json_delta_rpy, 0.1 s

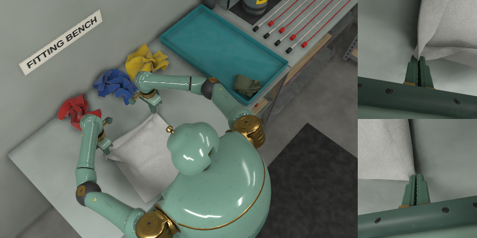R 583 -161 802, -19 0 -98, 98 0 -19, 2. L 581 135 803, -19 0 -98, -98 0 19, 2. Base. Camera -127 427 2330, 34 -36 -87, -73 -69 1

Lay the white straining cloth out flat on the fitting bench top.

{"right": {"position": {"x": 8.3, "y": 0.1, "z": -4.3}, "rotation": {"roll": -0.2, "pitch": 0.4, "yaw": 0.0}, "grip": 0.00}, "left": {"position": {"x": 8.0, "y": -0.5, "z": -3.9}, "rotation": {"roll": 0.0, "pitch": 0.3, "yaw": 0.0}, "grip": 0.00}}
